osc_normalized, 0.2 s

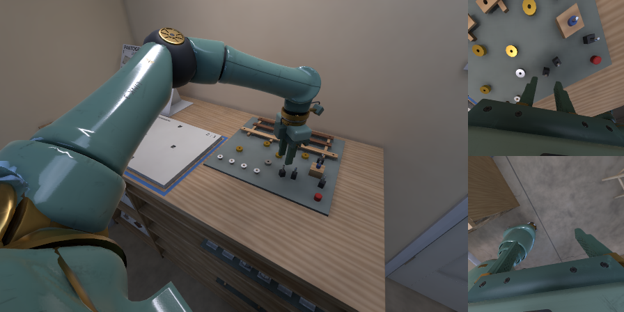R 381 -469 1098, 0 0 -100, 0 -100 0, 110. L 592 254 941, 0 0 -100, -53 -85 0, 34. Base. Camera 160 59 1309, 56 53 -63, 69 -73 0

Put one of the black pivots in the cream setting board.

[0.000, 0.000, 0.000, 0.000, 0.000, 0.000, -1.00, 0.016, -0.004, -0.111, 0.000, 0.000, 0.000, 0.38, 0.000, 0.000, 0.000]
